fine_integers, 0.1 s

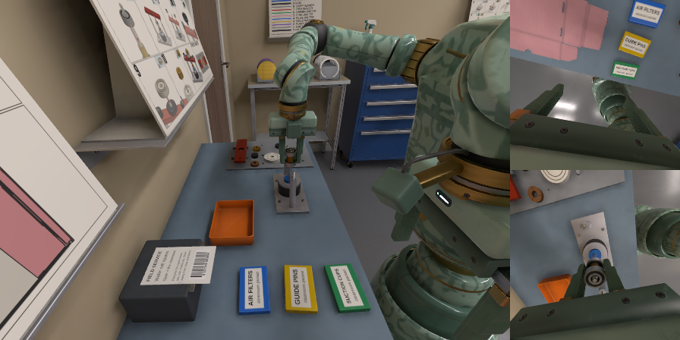R 446 -126 117, 1 0 -100, -100 2 -1, 31. L 346 272 188, 0 0 -100, 0 -100 0, 110. Base. Camera 531 438 434, 2 -85 -53, -100 1 -4
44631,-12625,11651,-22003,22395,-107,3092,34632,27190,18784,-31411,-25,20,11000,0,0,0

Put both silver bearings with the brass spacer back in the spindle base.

44643,-12711,11103,-22004,22382,-111,2168,34627,27187,18786,-31411,-26,12,11000,3,6,1
